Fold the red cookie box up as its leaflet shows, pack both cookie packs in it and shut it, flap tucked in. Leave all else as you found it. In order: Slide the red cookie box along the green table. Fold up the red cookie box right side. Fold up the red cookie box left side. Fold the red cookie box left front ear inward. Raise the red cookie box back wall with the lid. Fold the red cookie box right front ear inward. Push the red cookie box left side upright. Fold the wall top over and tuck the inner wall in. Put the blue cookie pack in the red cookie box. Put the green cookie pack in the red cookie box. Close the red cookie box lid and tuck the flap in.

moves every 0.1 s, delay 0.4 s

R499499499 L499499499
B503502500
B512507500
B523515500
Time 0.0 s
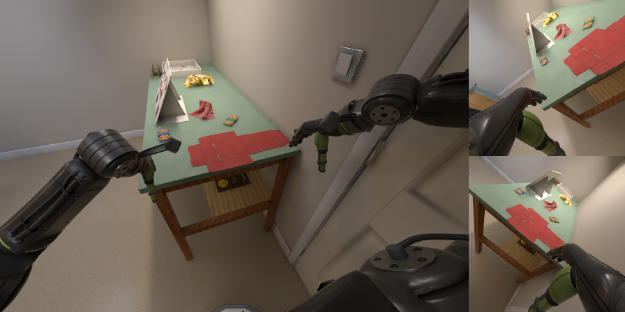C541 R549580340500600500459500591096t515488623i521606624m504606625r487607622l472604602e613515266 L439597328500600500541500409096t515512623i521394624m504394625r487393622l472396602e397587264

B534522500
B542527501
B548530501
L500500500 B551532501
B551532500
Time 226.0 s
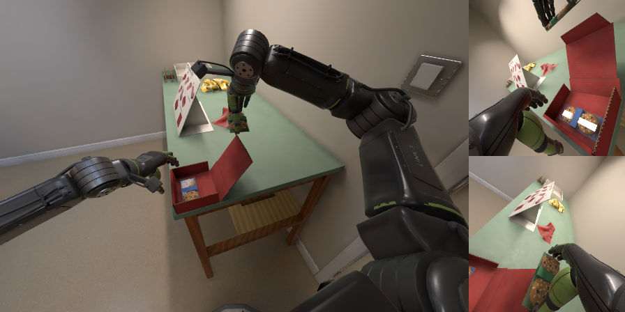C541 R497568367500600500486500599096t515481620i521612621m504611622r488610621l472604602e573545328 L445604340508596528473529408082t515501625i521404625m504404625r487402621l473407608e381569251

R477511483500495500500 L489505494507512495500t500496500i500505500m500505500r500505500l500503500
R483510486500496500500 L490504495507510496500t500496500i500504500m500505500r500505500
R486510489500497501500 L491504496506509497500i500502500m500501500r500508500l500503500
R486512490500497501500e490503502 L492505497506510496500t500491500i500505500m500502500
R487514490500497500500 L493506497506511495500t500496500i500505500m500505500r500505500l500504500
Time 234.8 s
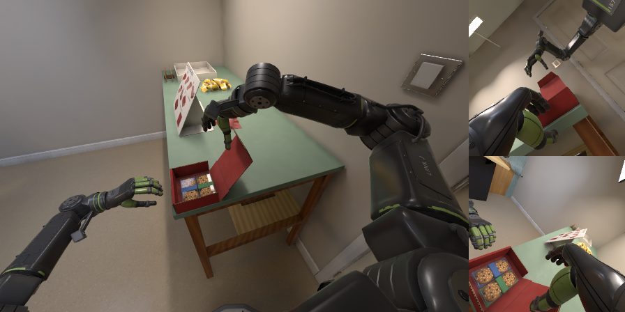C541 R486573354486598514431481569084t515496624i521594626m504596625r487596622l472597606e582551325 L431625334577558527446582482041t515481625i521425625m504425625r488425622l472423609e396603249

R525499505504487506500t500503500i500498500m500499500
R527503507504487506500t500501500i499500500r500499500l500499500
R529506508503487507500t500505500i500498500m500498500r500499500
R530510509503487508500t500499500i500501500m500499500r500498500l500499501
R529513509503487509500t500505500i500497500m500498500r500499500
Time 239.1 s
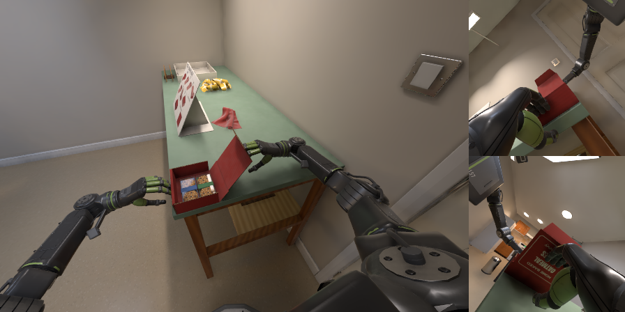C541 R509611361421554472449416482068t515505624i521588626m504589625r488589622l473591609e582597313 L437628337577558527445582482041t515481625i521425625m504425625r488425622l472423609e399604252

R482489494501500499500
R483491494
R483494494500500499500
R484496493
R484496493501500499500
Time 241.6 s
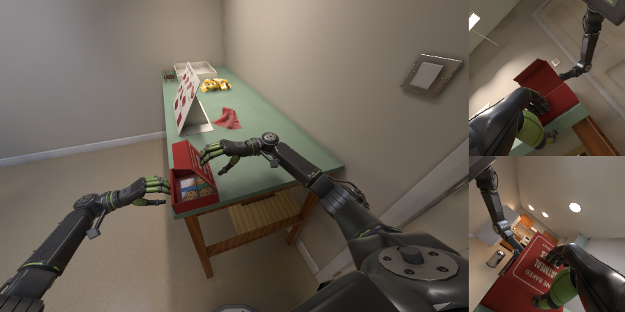C541 R479605351427563475441422479075t515502624i521593625m504591625r487593622l473593608e574603314 L437628337577557527446582482041t515481625i521426625m504425625r488425622l472423609e399604252

R496502498502500495500 Li500499500
R496503497502500495500
R496502497502500494500 Li500498500
R496503497502500493500m500501500
R495503497503500493500
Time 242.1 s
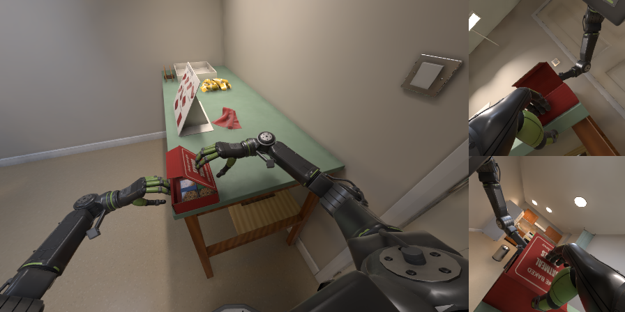C541 R477608350431569476435427477081t515499624i521595626m504595625r487595622l473594607e573602315 L437628337577557527446582482040t515481625i521427626m504425625r488425622l472423609e399604252

R495503497503500493500m500499500
R497502497502500494500
R498501498501500496500m500499500 Li499498500
Rm500498500
hold
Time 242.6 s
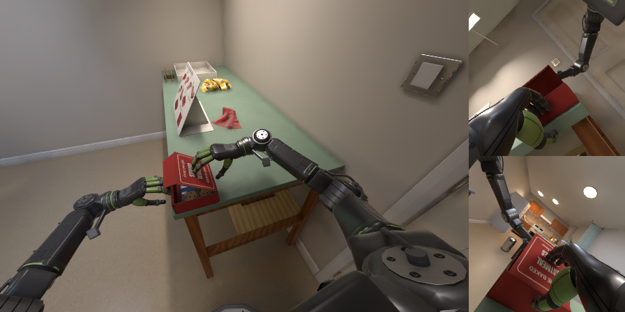C541 R475610350439576479428436475083t515498624i521595626m504597625r487595622l472596607e573600317 L437628337577557527446582482041t515481625i521426626m504425625r488425622l472423609e399604252

Li500498500
Rm500498501
Rm500497501
Li500498500
L498497498
Rm499497500 L493493496500500499500
L489489495
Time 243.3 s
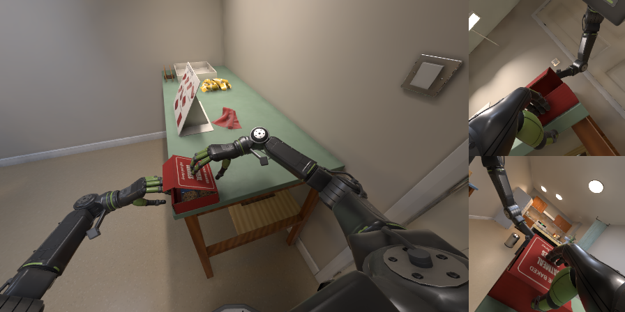C541 R474611349444580480424440474082t515498624i521595626m504596625r487595622l472596607e572598318 L437628337577558527446582482041t515481625i521426625m504425625r488425622l472423609e399604252

L487485495500500499500i500501500
L489482496
Rm500499500 L494481497501500499500e498500498
L498481498501500498500
L500480498
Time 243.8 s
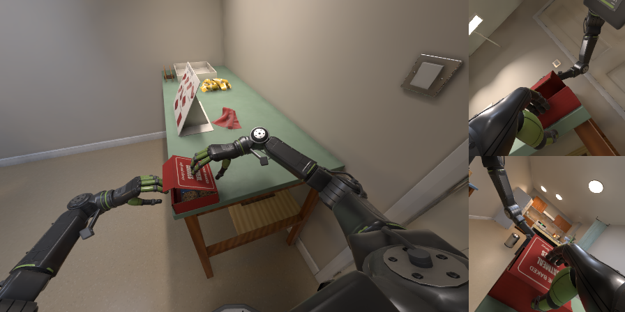C541 R474611349444580480424440474081t515498624i521595626m504594626r487595622l472596607e572598318 L434625336578557527446582481042t515481625i521424625m504425625r488425622l472423609e398604251

L499480499
Rm501499500 L500482499
L502484499
L504484500
Rm500500499 L507487501
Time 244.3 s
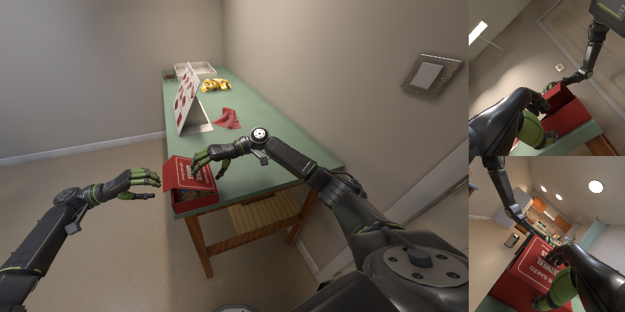C541 R474611349444580480424440474081t515498624i521595626m504594625r487595622l472596607e572598318 L432614335579555527448584482041t515481625i521425625m504425625r488425622l472423609e395603249

L509490502
L509494502
L507498502
Rm500500501 L506503501
R499500499 L505505500
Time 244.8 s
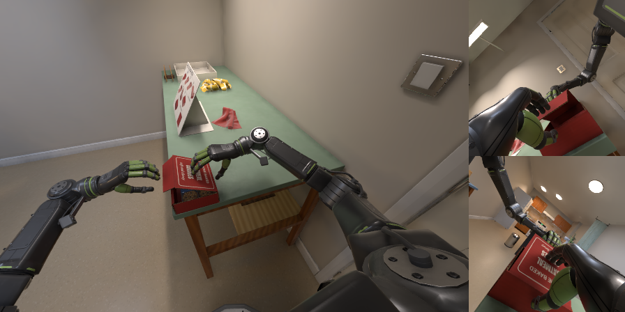C541 R474611349444580480424440474081t515498624i521595626m504594625r487595622l472596607e572598318 L434607336579555527448584482041t515481625i521425625m504425625r488425622l472423609e394601248

L504506500
L503507500
R499500499 L503508500
Rm500501500 L503507500
R499500498 L503506500
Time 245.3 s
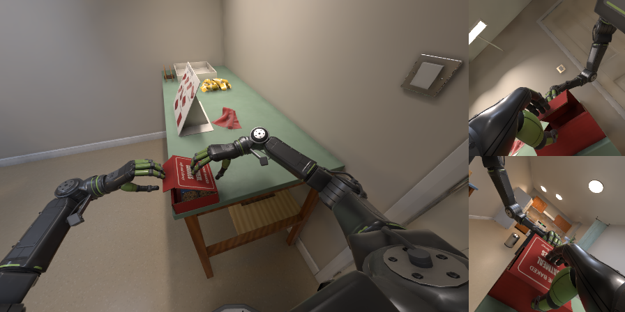C541 R474611349444580480424440474081t515498624i521595626m504594625r487595622l472596607e572598318 L437608337579555527448584482041t515481625i521425625m504425625r488425622l472423609e395602249

R499500498 L504505500m500501500
R500501499 L504505500
R500501499 L504505500
L504504500i500501500
R499500499 L504503500e500499502
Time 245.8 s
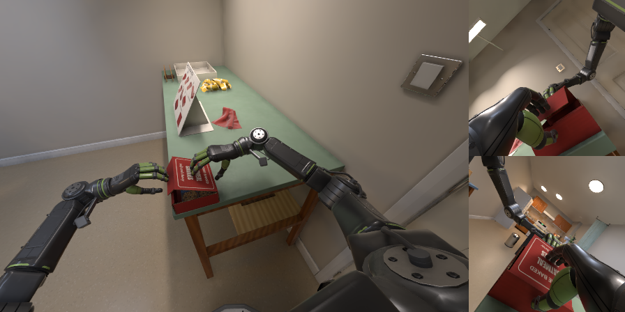C541 R474612349444580480424441474082t515498624i521595626m504595625r487595622l472596607e572598318 L439612338579555527448584482041t515481625i521425625m504425625r488425622l472423609e397604250

L504503500i501501500
L504502500
R500500498 L504502500
Rt500501500 L503501499i500499500
R500499499 L502500499
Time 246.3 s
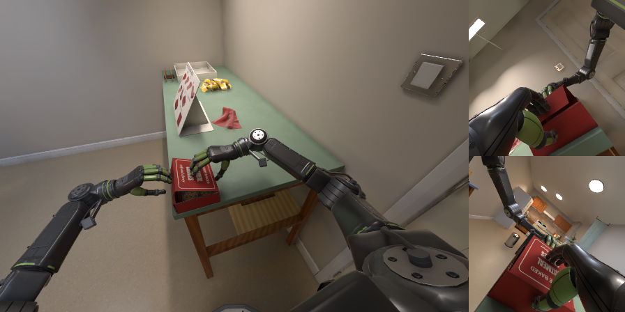C541 R474613349444580480424441474082t515498624i521595626m504595625r487595622l472596607e571599318 L441614338579555527448584482040t515481625i521426625m504426625r488425622l472423609e398604251

Rt501502500
R499499499
Li500499501
hold
L501499499
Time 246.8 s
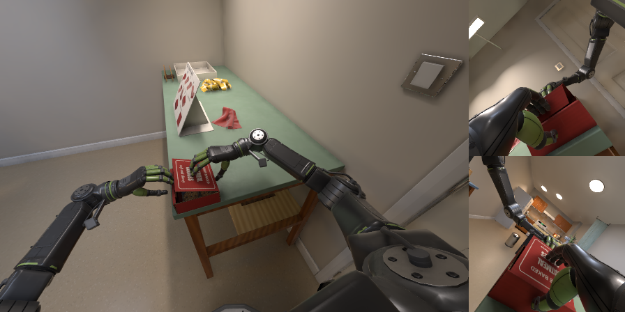C541 R474613349444581480424441474082t515498624i521595626m504595625r487595622l472596607e572599318 L442615338579555527448584482040t515481625i521426625m504426625r488425622l472423609e399605251

Rt500503501m500499500 L502500500i500498500
R500499499500500499500
L502500500i499498500
R500500498501500499500 L502501500
R499501498t500504500r500496500l500496502 L501502500
R499501498501499498500t500508501i500498500m500498500 L501502499
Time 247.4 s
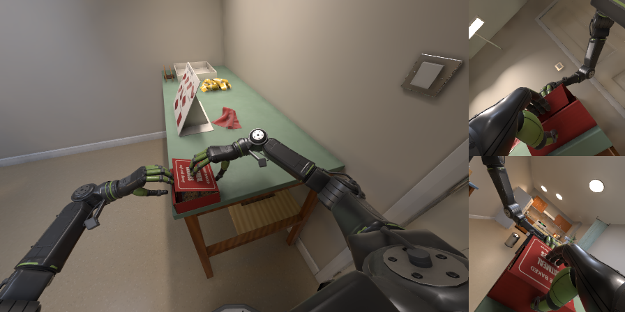C541 R473613349444580480424441474083t515498624i521595626m504595625r487595622l472596607e571599318 L442615339579555527448584482040t515481625i521426626m504426625r488425622l472423609e399605251

R499501498r500496500 L500502499
R498501498500500498500i500497500m500497500 L500502499
R498501498500500498500l500499500 L500502499
R498501498501500498500t500506500r500499500 L500502498i501498500
Rt500504500 L499502498m500499500
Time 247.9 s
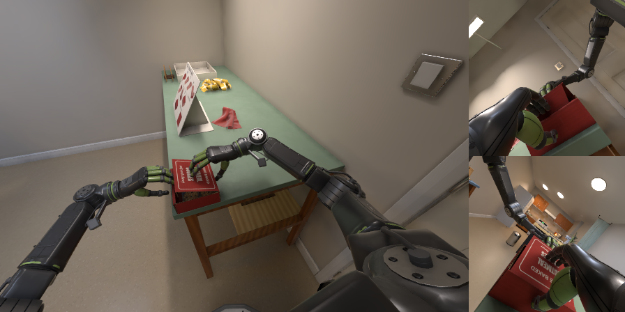C541 R473613349446582481423443473081t515499624i521595626m504595625r487592622l472593608e571598318 L442617339579555527448584482040t515481625i520426625m504426625r488425622l472423609e399605252

Rt500503500i500501500 Li501497500m500499500
Rt500501500i500502500m500499500
Rt500501500
Rt501500500
Ri500501500
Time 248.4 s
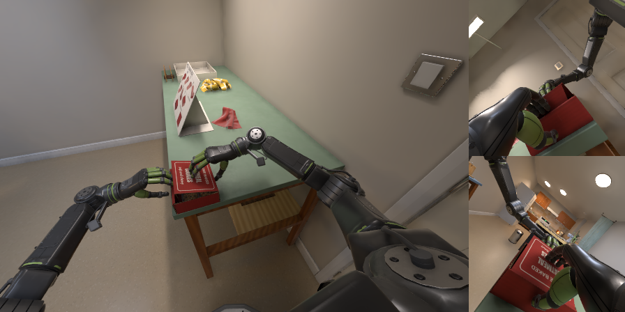C541 R473614349449584482421446472077t515501625i521592626m504594625r487590622l472591608e571597319 L442618339579555527448584482040t515481625i521426625m504426625r488425622l472423609e400605252

L499499499
L497499498
Rt500500501 L495498497
R499500498500500499500e500496502 L493497496
R499501498501500498500 L491496495i500499500
R499501499501500497500t500503500i500499500 L489494495i500501500
R498502498501500496500t500508500i500497500m500498500 L488494495i500502500
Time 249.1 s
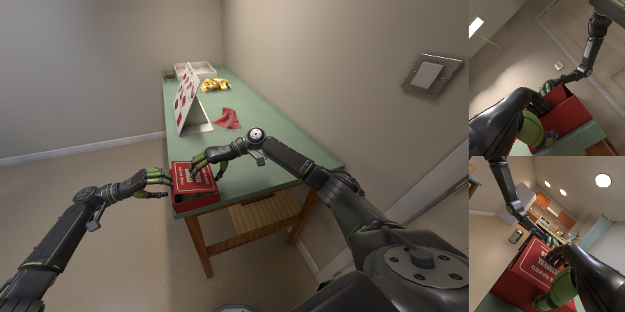C541 R473614349449584482421445472079t515500624i521595626m504594625r487590622l472591608e571597319 L441618338579555527448584482041t515481625i521425625m504425625r488425622l472423609e400605252

R498501498502500496500 L489494495
R499501498502500495500 L491495496
R500501499502500495500t500504500i500498500m500497500r500498500l500499501 L493495496
R499502499502500495500t500504500i500497500m500496500l500498501 L495496497
R499502499502500495500t500502500i500498500r500498500 L497497498
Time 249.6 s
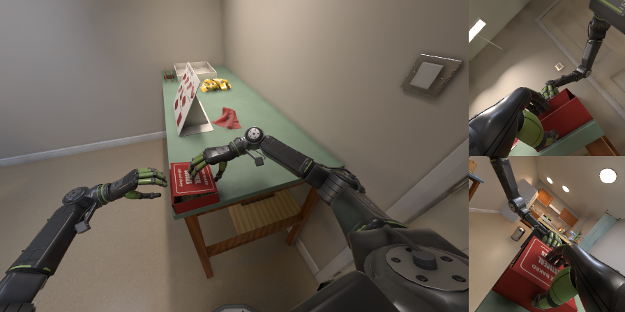C541 R473615349453586483418450471076t515503625i521593626m504594625r487590622l472591608e571596320 L435617336579555527448584482041t515481624i521425625m504425625r488425622l472423609e398604250

R499502499501500495500r500498500l500498501 L498498499
R499502499501500496500t500500499r500498500l500498500
R499503499501500497500t500499500
R499503499501500498500r500498500l500498500
R500502499501500498500i500499500m500497501r500498500
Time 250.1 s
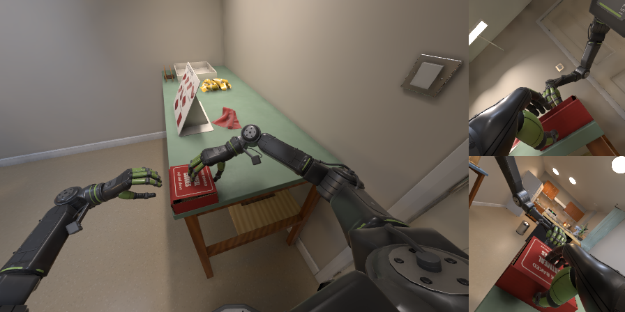C541 R472616349461591486414458469070t515506625i521591626m504592625r488588622l472590609e570593321 L432615335579555527448584482041t515481624i521425625m504425625r488425622l472423609e396603249

R500501499t500495500i500503500m500504501r500509500l499512496
Ri500504500
Rt500494499
Ri500502500m500502500
Rm500502500
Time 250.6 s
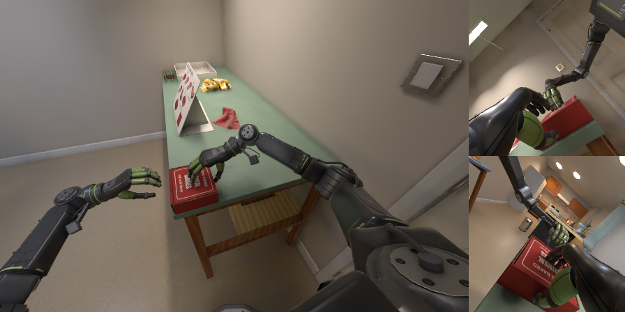C541 R472617349465593488413463469070t515505625i521590626m504590625r488585622l473584611e569592322 L432615335579555527448584482041t515481624i521425625m504425625r488425622l472423609e396603249

Rm500501500
R500498498
R500497498m500499500
R500496499
R500495499
R500493499
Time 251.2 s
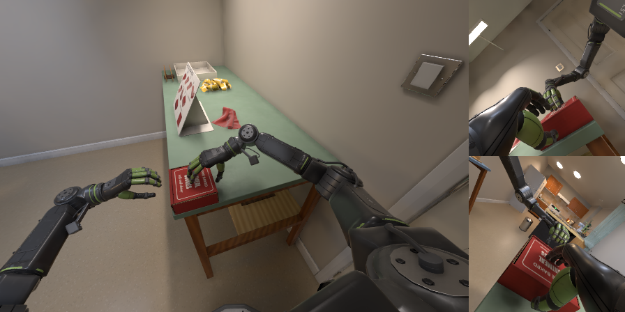C541 R472618349465593488413463469081t515499624i521595626m504596625r488595622l472596606e569592322 L432615335579555527448584482041t515481624i521425625m504425625r488425622l472423609e396603249

R501491499
R502489500t500495501i500506500m500505500r500506500l500504498
R503486500
R504482501t500491499i500508499m500511500r500511500l500508496
R505480501t500492497i500508497m500510498r500509499l500508495
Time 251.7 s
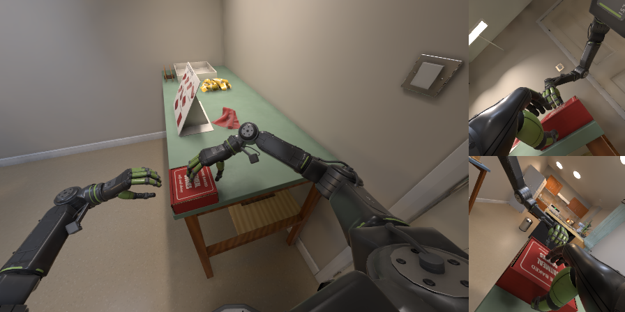C541 R472616349465593488413463469081t515499624i521595626m504595625r488595622l472596606e569592322 L432615335579555527448584482041t515481624i521425625m504425625r488425622l472423609e396603249

R506480501t500491496i500511495m500512496r500511496l500510493
R506481501t500489494i500510494m500510495r500510495l500508495
R506483500t500491495i500513493m500510495r500509494l500508494
R505485500t499490494i500509493m500508495r500508495l499510492
R504488500t500494496i500508494m500507495r500507495l500507495
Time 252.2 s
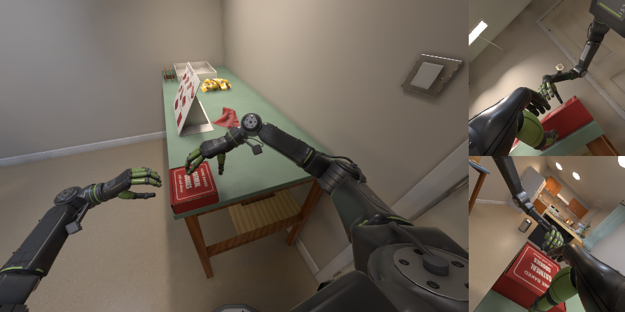C541 R474608349465593488413463469096t515490624i521605625m504605625r487606622l472603603e570589323 L432615335579555527448584482041t515481624i521425625m504425625r488425622l472423609e396603249

R503492500t499494497
Rt500497498l499505496
hold
R500499499t501499499
hold
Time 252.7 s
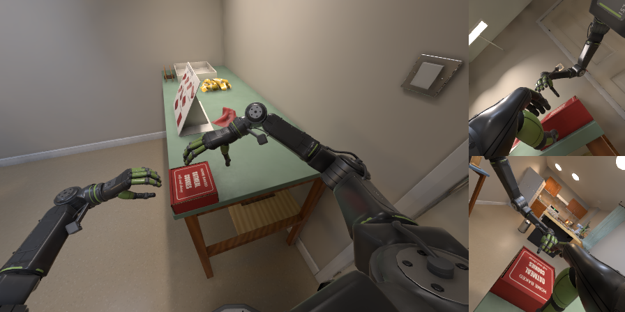C541 R477600350465593488413463469096t515475616i521619616m504620617r487620613l473614595e571585324 L432615335579555527448584482041t515481624i521425625m504425625r488425622l472423609e396603249

hold
R503498498 L499497496t500502500i500498500m500498500r500498500l500498500
R507496497t500498499i500501499m500501499r500501499l499503497 L498495493t500506500i500494500m500494500r500494500l500494500
R513494495e513494497 L497493490t500508500i500492500m500492500r500492500l500492500
R518492493t500497498i500502498m500502498r500503498l499503497 L496491486t500505500i500495500m500495500r500495500l500495500
R524490492 L494489482t500512500i500488500m500488500r500488500l501491499
R527490491t500497498i500503498m500503498r500503497l499503497 L492488479t500505500i500495500m500496500r500496500l500496500e486498481
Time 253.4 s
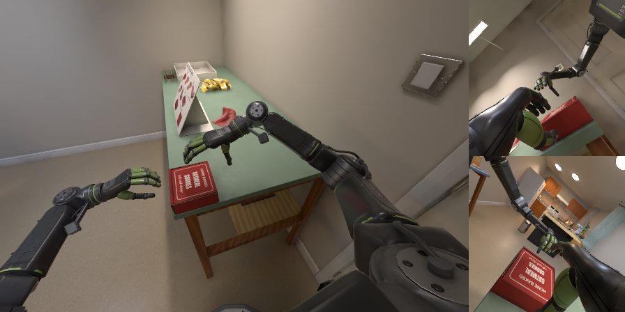C541 R478599350465593488413463469096t515473614i521621614m504622616r487622612l472617593e572585324 L432615335579555527448584482041t515481624i521425625m504425625r488424622l472423609e396603249

R530489490r500502498 L492486478t500515500i500486500m500486500r500486500l501490497
R532488490t500497497i500504497m500504497r500503497l499503496 L492485477t500506500i500495500m500495500r500495500l500495498
R532488490 L492483476t500515499i500485499m500484500r500484500l500487494
R531488490t500498497i500503497m500503497r500503498l499502497 L492484476t500506500i500494500m500493500r500493500l499493497
R529488491t500499498 L492486477t501514496i500484495m500483496r500483496l499487492
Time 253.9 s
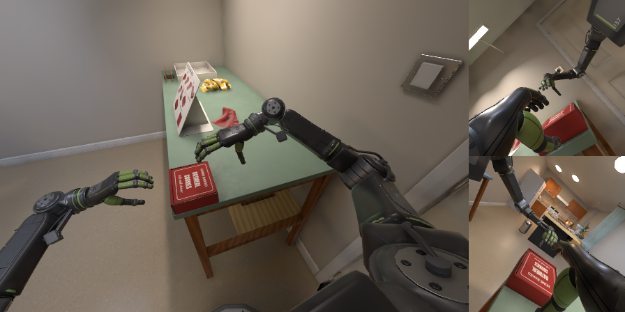C541 R490595347465593488413463469096t515469612i521624612m504625613r487625609l471621589e582582321 L429609326579555527448583482067t515494625i521412626m504412625r488412622l472410609e390603240

R526488493t500498498i500502498m500502498r500502498l499504496 L492487479t501507498i500492497m500494500r500495499l500496498
R523490494 L493488483t500513494i500485492m500485493r500489495l500489492
R519492495 L494490486t500507497i500494496m500496498r500497499l500496497e499502490
R514494496 L496492489t500510494i500488491m500487490r500486491l499487489
R509496497500500499500 L498495493t502515489i499486488m500486488r500485489l498487488
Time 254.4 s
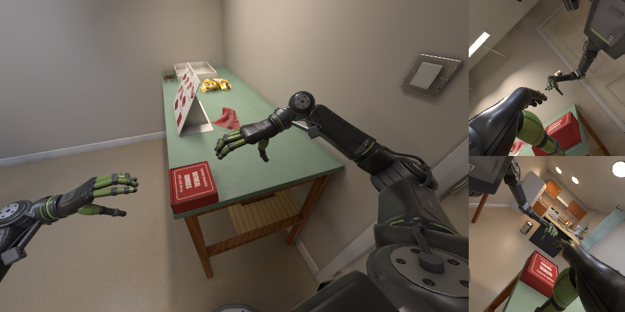C541 R507588342465593488413463469096t515465608i521628608m504629610r487629606l470621588e596578314 L424601314579555528448584482096t515512623i521394624m504393624r487392620l472396602e384602228

R505497498 L499497496t500515488i500487489
Lt499510491m500491493r500492493l498493492
Lt499504495i500497498r500495496
Lr500497497
hold
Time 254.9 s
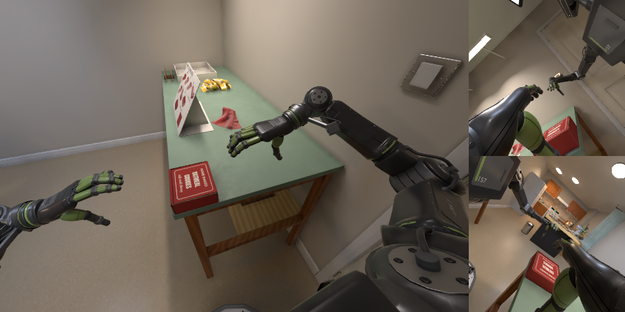C541 R515585341465593488412463469096t515464607i521629607m504630609r487630605l469625584e602574309 L422597308579555527448584482096t516530614i521375611m504376612r487376610l471380589e382601222

hold
hold
hold
hold
hold
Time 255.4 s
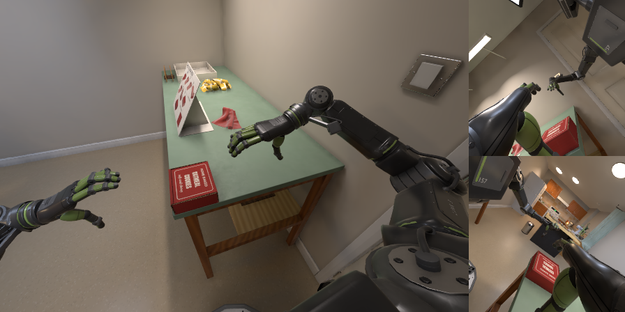C541 R515585340465593488412463469096t515464607i521629607m504630609r487630605l469625584e603574309 L422597308579555527448584482096t516536606i521370607m504370608r487370604l470376585e382601222

hold
hold
hold
hold
hold
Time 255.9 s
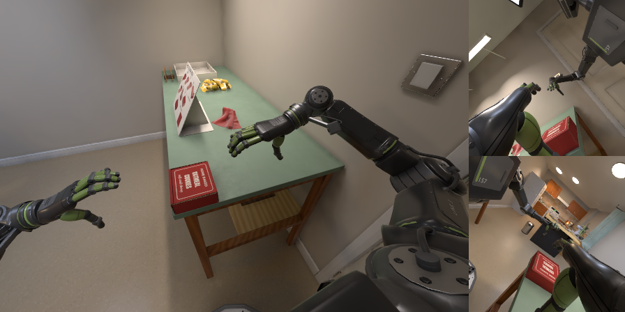C541 R515585340465593488412463469096t515464607i521629607m504630609r487630605l469625584e603574309 L422597308579555527448584482096t516536606i521370607m504370608r487369604l470376585e382601222

hold
hold
hold
hold
hold
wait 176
done
